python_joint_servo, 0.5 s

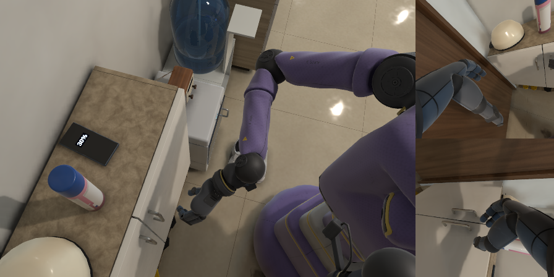R joints 32 52 -47 118 7 -65 8, 514 -309 994, 44 -53 -72, 80 60 5, 34, tips 17 15 105, 26 65 106, 7 65 106. L joints 113 6 -87 92 74 -92 85, 473 -43 1252, 0 0 -100, -100 0 0, 83, tips 17 11 104, 26 -92 107, 7 -92 107. Torso joints 435. Camera 571 -144 1841, -20 -32 -93, -87 49 2
right.servo_j([0.563, 0.909, -0.817, 2.052, 0.131, -1.129, 0.139])
right.gripper.move(0.034)
right.move_thumb(0.017, 0.015, 0.105)
right.move_index(0.026, 0.065, 0.106)
right.move_middle(0.007, 0.065, 0.106)
left.servo_j([1.979, 0.108, -1.522, 1.613, 1.288, -1.601, 1.492])
left.gripper.move(0.083)
left.move_thumb(0.017, 0.011, 0.104)
left.move_index(0.026, -0.092, 0.107)
left.move_middle(0.007, -0.092, 0.107)
torso.move(0.435)

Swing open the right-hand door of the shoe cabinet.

right.servo_j([0.591, 0.845, -0.959, 1.694, 0.183, -0.638, -0.085])
